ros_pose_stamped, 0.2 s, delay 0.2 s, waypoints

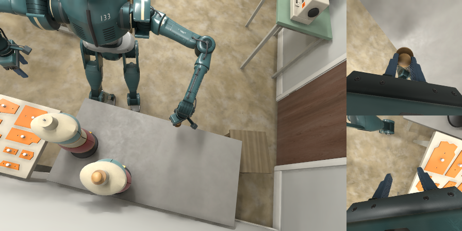R 280 -309 1043, 0 0 -100, 97 24 0, 62. L 467 417 881, 0 0 -100, 47 -88 0, 28. Base. Camera 779 239 1835, -34 15 -93, 3 99 15
right_pose: {position: {x: 0.2804, y: -0.3091, z: 1.0434}, orientation: {x: -0.618, y: -0.786, z: 0.000, w: 0.000}}
right_gripper: {position: 0.0619}
left_pose: {position: {x: 0.4667, y: 0.4169, z: 0.8806}, orientation: {x: -0.970, y: -0.244, z: 0.002, w: 0.002}}
left_gripper: {position: 0.0283}
base: {forward: 0.0000, left: 0.0000, turn_left: 0.000}

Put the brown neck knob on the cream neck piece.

left_pose: {position: {x: 0.4667, y: 0.4170, z: 0.8802}, orientation: {x: -0.970, y: -0.244, z: 0.002, w: 0.002}}
left_gripper: {position: 0.0161}
base: {forward: 0.0000, left: -0.0001, turn_left: -0.001}
